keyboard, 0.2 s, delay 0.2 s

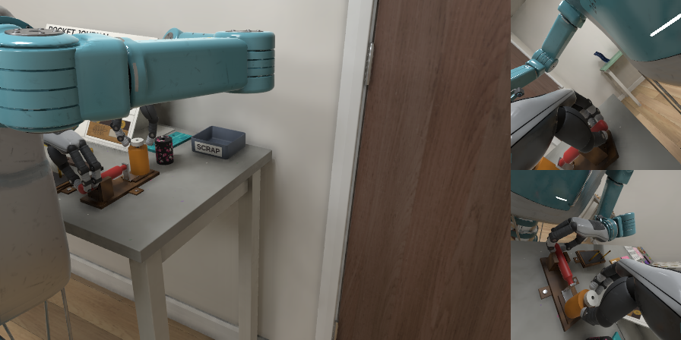R -255 384 913, 0 100 0, -100 0 2, 35, tips 15 21 124, 24 71 125, 6 72 125. L -334 428 782, 34 92 -19, -80 38 45, 16, tips 15 -33 123, 24 -64 125, 6 -65 124. Base. Camera 1277, 1 45 89, 100 -1 0

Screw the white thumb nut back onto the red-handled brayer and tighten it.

R> q23 x1 thumb 0 2 0 middle 0 -2 0 L> x15
